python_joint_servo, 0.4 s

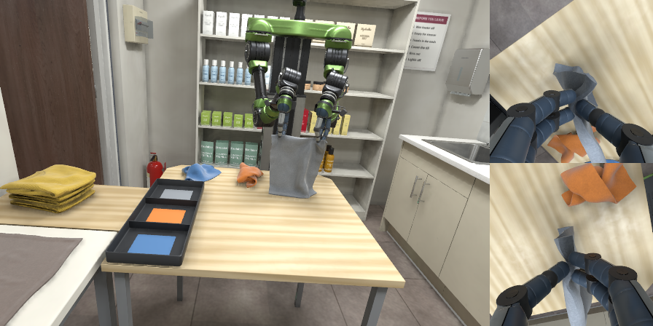R joints -14 26 110 -22 -95 -159, 622 -140 254, 9 -4 -99, -95 30 -10, 0, tips 0 -11 146, 12 6 147, -12 6 147. L joints -17 34 96 15 -87 161, 665 14 252, 9 -3 -100, 76 -64 9, 0, tips 0 13 144, 12 -3 146, -12 -2 146. Torso joints 646. Base. Camera 1784 -359 534, -94 7 -34, 4 100 8
right.servo_j([-0.242, 0.461, 1.921, -0.389, -1.655, -2.783])
right.gripper.move(0.000)
right.move_thumb(0.000, -0.011, 0.146)
right.move_index(0.012, 0.006, 0.147)
right.move_middle(-0.012, 0.006, 0.147)
left.servo_j([-0.294, 0.598, 1.668, 0.262, -1.511, 2.811])
left.gripper.move(0.000)
left.move_thumb(0.000, 0.013, 0.144)
left.move_index(0.012, -0.003, 0.146)
left.move_middle(-0.012, -0.002, 0.146)
torso.move(0.646)
base.move(0.000, 0.000, 0.000)

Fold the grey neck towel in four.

right.servo_j([-0.240, 0.430, 1.950, -0.378, -1.662, -2.787])
right.move_thumb(0.000, 0.017, 0.131)
right.move_index(0.012, -0.016, 0.136)
right.move_middle(-0.012, -0.015, 0.136)
left.servo_j([-0.300, 0.567, 1.699, 0.259, -1.523, 2.820])
left.move_thumb(0.000, -0.010, 0.132)
left.move_index(0.012, 0.015, 0.136)
left.move_middle(-0.012, 0.016, 0.136)
